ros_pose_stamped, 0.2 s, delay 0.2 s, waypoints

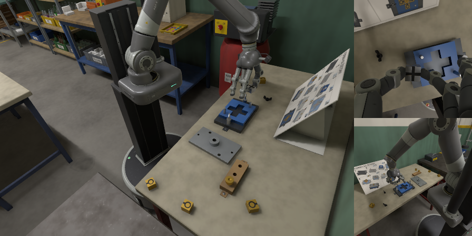R 439 355 134, 24 -5 -97, -9 -100 3, 26, tips 0 -26 176, 30 100 175, 0 23 178, -30 95 176. Base. Camera 907 -425 725, -62 43 -66, 64 76 -10
pose: {position: {x: 0.4387, y: 0.3549, z: 0.1344}, orientation: {x: 0.992, y: -0.041, z: 0.120, w: 0.019}}
gripper: {position: 0.0256}
thumb: {thumb_x: 0.0000, thumb_y: -0.0258, thumb_z: 0.1755}
index: {index_x: 0.0303, index_y: 0.0996, index_z: 0.1748}
middle: {middle_x: 0.0000, middle_y: 0.0231, middle_z: 0.1778}
ring: {ring_x: -0.0303, ring_y: 0.0948, ring_z: 0.1763}
base: {forward: 0.0000, left: 0.0000, turn_left: 0.000}

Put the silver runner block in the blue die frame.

pose: {position: {x: 0.4352, y: 0.3021, z: 0.1279}, orientation: {x: 0.992, y: 0.037, z: 0.122, w: 0.012}}
gripper: {position: 0.0110}
thumb: {thumb_x: 0.0000, thumb_y: -0.0074, thumb_z: 0.1687}
index: {index_x: 0.0303, index_y: 0.0996, index_z: 0.1742}
middle: {middle_x: 0.0000, middle_y: -0.0052, middle_z: 0.1660}
ring: {ring_x: -0.0303, ring_y: 0.0947, ring_z: 0.1763}
